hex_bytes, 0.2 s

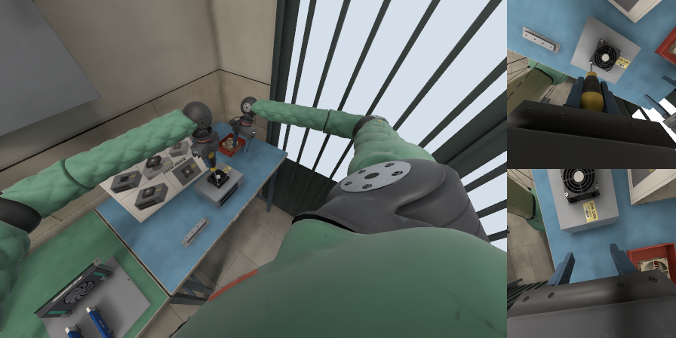R -69 610 650, -26 90 -34, -81 -1 58, 66. L -171 508 457, 0 100 0, 38 0 93, 29. Base. Head -38 50. Camera 773, 0 77 64, 100 0 0

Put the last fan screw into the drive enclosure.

80080080080080080066C8077FB82A800800800FFF800800800800800
